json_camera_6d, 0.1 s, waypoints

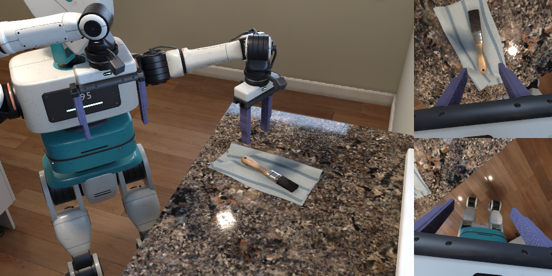R -215 -30 1083, 4 80 60, -92 27 -29, 128. L 135 -15 1273, 4 80 60, -72 44 -54, 70. Camera 1803, -4 -80 -60
{"right": {"position": [-0.215, -0.030, 1.083], "rotation": [0.394, 0.543, -0.741, -0.918, 0.266, -0.294], "gripper": 0.128}, "left": {"position": [0.135, -0.015, 1.273], "rotation": [0.695, 0.409, -0.592, -0.718, 0.437, -0.541], "gripper": 0.070}}

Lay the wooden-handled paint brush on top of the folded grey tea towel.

{"right": {"position": [-0.215, -0.030, 1.083], "rotation": [0.394, 0.543, -0.742, -0.918, 0.266, -0.294], "gripper": 0.128}, "left": {"position": [0.132, -0.020, 1.273], "rotation": [0.695, 0.411, -0.590, -0.718, 0.437, -0.541], "gripper": 0.070}}
